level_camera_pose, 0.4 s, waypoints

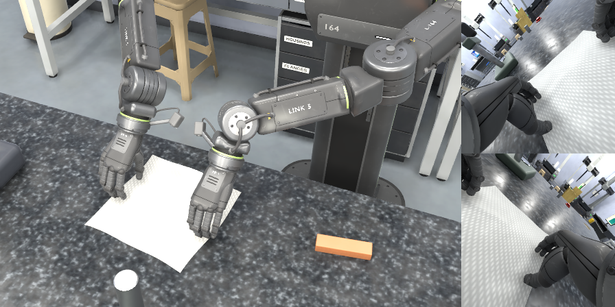R -204 818 756, 1 100 0, -50 0 -87, 45, tips 12 10 105, 18 68 105, 3 68 105, -10 69 102, -23 71 92. L -50 818 667, 0 100 0, 49 0 87, 46, tips 12 -10 104, 18 -68 105, 3 -68 105, -10 -69 102, -23 -71 92. Camera 836, 0 70 72, 100 0 0
R449705439501600500450500413045t500500500i500500500m500500500r500500500l500500500 L488704417500600500549500587046t500500500i500500500m500500500r500500500l500500500

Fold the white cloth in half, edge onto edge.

R449706439499600500450500413046 L488706417500600499549501587046
